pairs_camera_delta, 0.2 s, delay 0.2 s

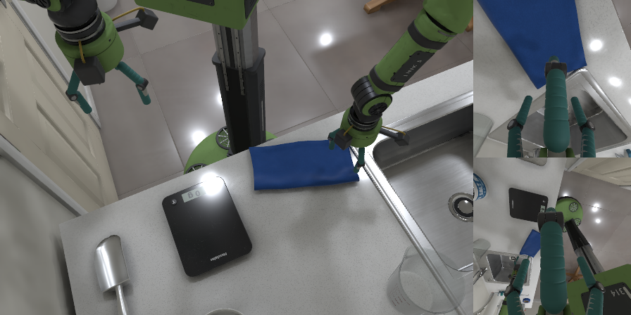R -204 -111 685, 8 48 87, -92 -30 25, 102. L 281 -12 977, 8 48 87, -12 -86 49, 83. Camera 942, -8 -48 -87

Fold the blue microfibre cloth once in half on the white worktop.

R: position x=-1 y=+0 z=+0 | L: position x=+24 y=+4 z=-53 rotation rx=+0.1 ry=+0.0 rz=+0.1 grip=+19
